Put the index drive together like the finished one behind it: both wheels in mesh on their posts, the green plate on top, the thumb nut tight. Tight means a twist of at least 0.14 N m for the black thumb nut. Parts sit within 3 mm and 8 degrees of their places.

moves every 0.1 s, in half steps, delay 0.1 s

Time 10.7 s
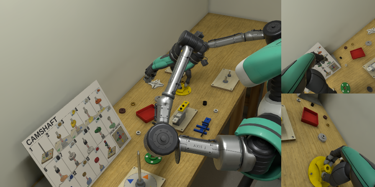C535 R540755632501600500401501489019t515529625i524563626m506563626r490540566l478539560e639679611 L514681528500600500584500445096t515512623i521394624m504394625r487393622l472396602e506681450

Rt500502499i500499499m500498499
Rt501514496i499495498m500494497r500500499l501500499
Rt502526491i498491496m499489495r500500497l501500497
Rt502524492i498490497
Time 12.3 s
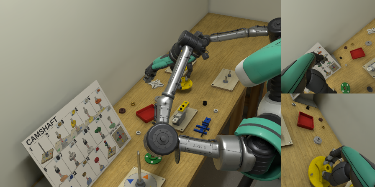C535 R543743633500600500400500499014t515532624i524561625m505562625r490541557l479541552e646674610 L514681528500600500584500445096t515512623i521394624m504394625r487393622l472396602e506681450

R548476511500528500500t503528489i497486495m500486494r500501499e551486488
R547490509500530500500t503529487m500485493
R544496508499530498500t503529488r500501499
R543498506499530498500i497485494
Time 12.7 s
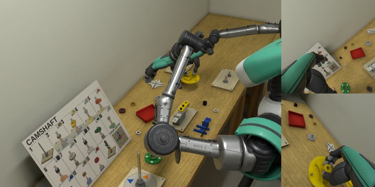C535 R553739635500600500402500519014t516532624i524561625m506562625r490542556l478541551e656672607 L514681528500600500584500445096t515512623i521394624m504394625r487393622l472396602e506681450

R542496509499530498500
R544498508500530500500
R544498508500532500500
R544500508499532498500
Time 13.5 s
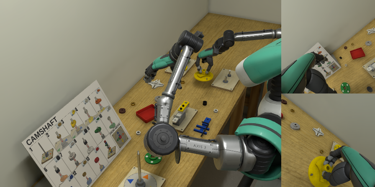C535 R570739638500600500419500559014t515532624i524560625m506562625r490543556l478541551e673679603 L514681528500600500584500445096t515512623i521394624m504394625r487393622l472396602e506681450

R548496511499530498500
R548498511499532498500
R545498510500532500500t502522492i498489496m500488495
R544500508501530497500t502520493i498490497m500489496
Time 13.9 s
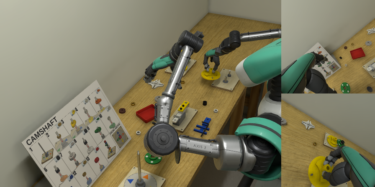C535 R579739640500600499434500575014t515532624i524560625m506562625r490543556l478541551e677671598 L514681528500600500584500445096t515512623i521394624m504394625r487393622l472396602e506681450

R544500508501530497500t502522492i498489496m500488495
R544500508499530498500t502520493m499489495
R544504508500530500500
R544510508500530500500
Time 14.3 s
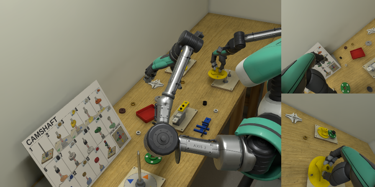C535 R588739642500600499451501587014t515532624i524561625m506562625r490543556l478541551e679665594 L514681528500600500584500445096t515512623i521394624m504394625r487393622l472396602e506681450

R540514508500528500500
R533514506499522498500
R524512506499516498500
R515508505500512500500
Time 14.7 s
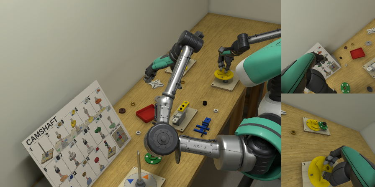C535 R596741643500600499467501594014t515532624i524560625m506562625r490543556l478541551e680663592 L514681528500600500584500445096t515512623i521394624m504394625r487393622l472396602e506681450

hold
R504500500
R502498499499500498500
hold
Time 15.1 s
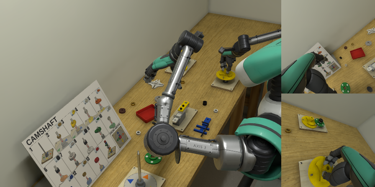C535 R597742644500600499471501596014t515532624i524560625m506562625r490543556l478541551e680663592 L514681528500600500584500445096t515512623i521394624m504394625r487393622l472396602e506681450

hold
hold
R500500500502502499500
R500502500503504501500
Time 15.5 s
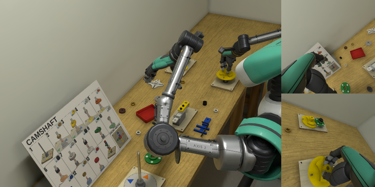C535 R597742644501600499471501596014t515532624i524560625m506562625r490543556l478541551e679663592 L514681528500600500584500445096t515512623i521394624m504394625r487393622l472396602e506681450

R501504497504506500500
R501506497504506500500
R501504497504504499500
R500504500
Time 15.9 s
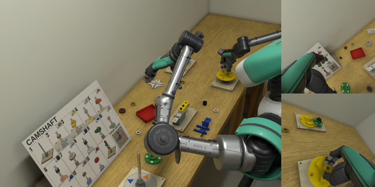C535 R597743644501600502475498597014t515532624i524560625m506562625r490543556l478541551e679664593 L514681528500600500584500445096t515512623i521394624m504394625r487393622l472396602e506681450

R500504500
R500504500
R502504499
R502506499
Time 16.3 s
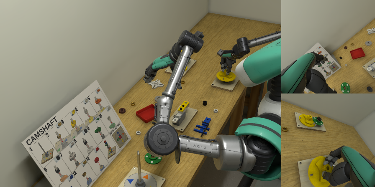C535 R597744644501600502475498597014t515532624i524560625m506562625r490543556l478541551e679664593 L514681528500600500584500445096t515512623i521394624m504394625r487393622l472396602e506681450

R500508500
R500508500
R500508500500502500500
R499510498
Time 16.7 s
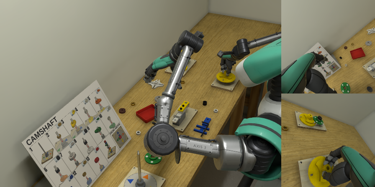C535 R598746644501600502475498597014t515532624i524560625m506562625r490543556l478541551e679665594 L514681528500600500584500445096t515512623i521394624m504394625r487393622l472396602e506681450

R499510498
R500510500
R500510500
R500510500
